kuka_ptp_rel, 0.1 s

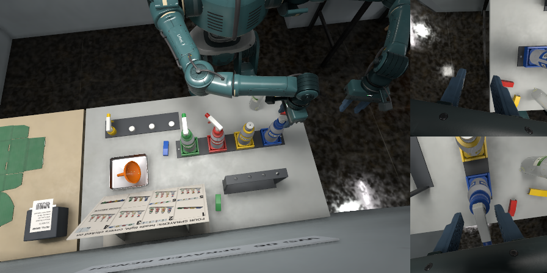R joints 85 -13 -83 65 -98 95 164, 427 150 227, 0 0 -100, -100 -7 0, 50. L joints 105 76 -103 109 -89 82 18, 434 374 254, 14 -4 -99, -26 -97 0, 40. Torso joints 443. Base. Camera 749 -167 1021, -34 3 -94, 13 99 -1

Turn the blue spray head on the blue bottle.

R: PTP_REL {A1 0.93, A2 -0.10, A3 0.69, A4 -0.12, A5 0.60, A6 0.80, A7 0.00}
